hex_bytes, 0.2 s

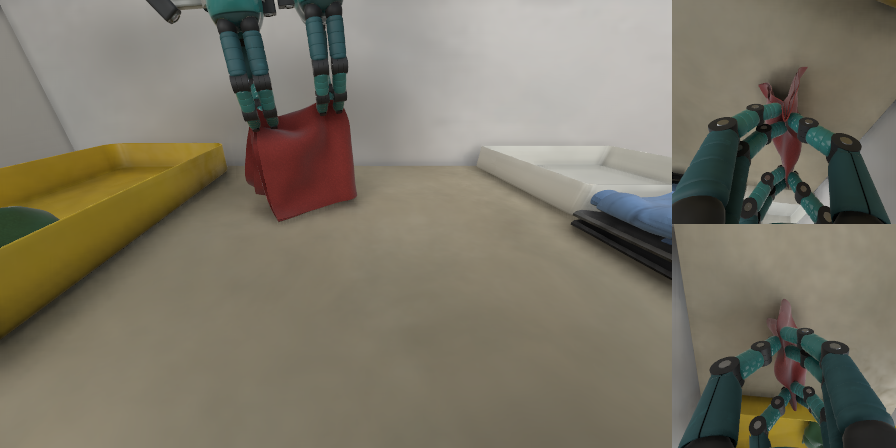R -9 9 369, 11 99 3, 18 1 -98, 0, tips 0 -11 146, 12 4 146, -12 7 146. L -96 27 344, 11 99 3, -21 -1 98, 1, tips 0 12 144, 12 -10 145, -12 -3 146. Base. Head 0 29. Camera 158, 0 48 88, 100 0 0

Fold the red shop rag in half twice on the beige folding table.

7F67B481A7FC7A27FFFFF8008008008008008008008008008088447E78088617FEFFF800800800800800800800800800800800800800800
